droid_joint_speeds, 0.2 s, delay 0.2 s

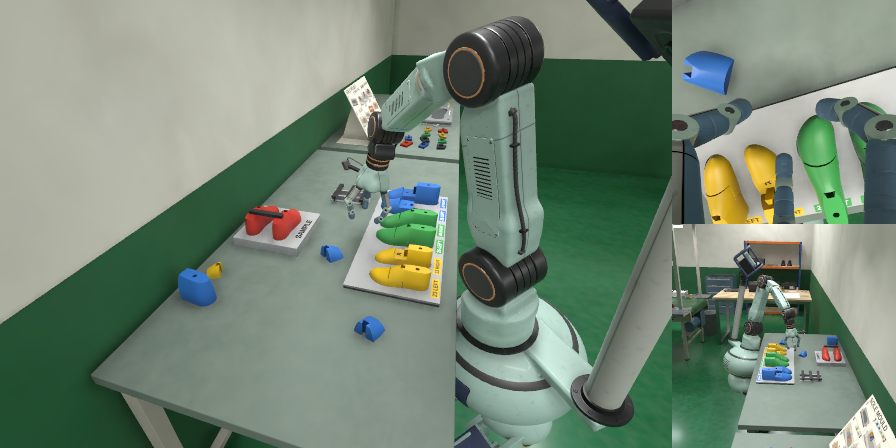R joints 81 2 124 25 47 77, 97 -376 106, 13 -12 -98, -98 -13 -12, 65, tips 0 -40 147, 35 20 147, -35 20 147. Torso joints 120. Base. Camera 425 396 598, -25 -81 -54, -95 30 -1

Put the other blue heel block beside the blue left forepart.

[-0.71, 0.03, -0.22, -0.27, -0.06, -0.34, 0.51, 0.000, -0.006, 0.000, 0.007, 0.002, 0.000, -0.006, 0.003, 0.000, 0.000, 0.000, 0.000, 0.00]
